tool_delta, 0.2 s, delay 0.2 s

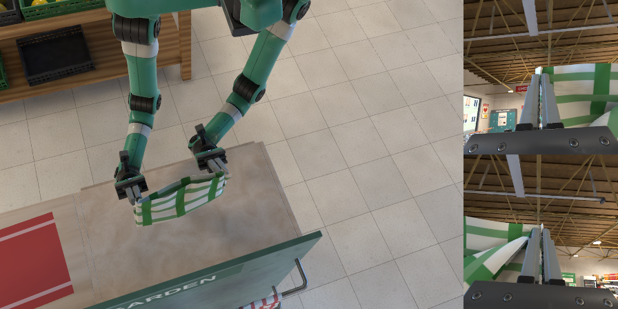R -153 1056 397, 24 -77 -60, -93 0 -37, 3. L 59 1054 477, 23 -71 -67, -94 0 -33, 3. Base. Camera 2488, 7 89 45, 100 -8 0

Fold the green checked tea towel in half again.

R502500508500506500497 L503500507500506500497 B500500500
